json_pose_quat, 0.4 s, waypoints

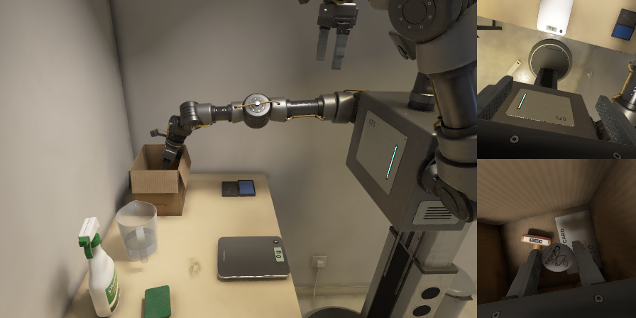R 809 -318 1024, 39 0 -92, -1 -100 0, 42. L 317 -6 1513, 0 0 -100, 0 -100 0, 110. Camera 574 720 1623, -6 -88 -47, -100 5 3
{"right": {"position": [0.809, -0.318, 1.024], "rotation": [0.000, -0.980, 0.004, -0.201], "gripper": 0.042}, "left": {"position": [0.317, -0.006, 1.513], "rotation": [0.000, 1.000, 0.000, 0.000], "gripper": 0.110}}

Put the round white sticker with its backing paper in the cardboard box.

{"right": {"position": [0.809, -0.319, 1.004], "rotation": [0.002, -0.981, 0.005, -0.195], "gripper": 0.040}}
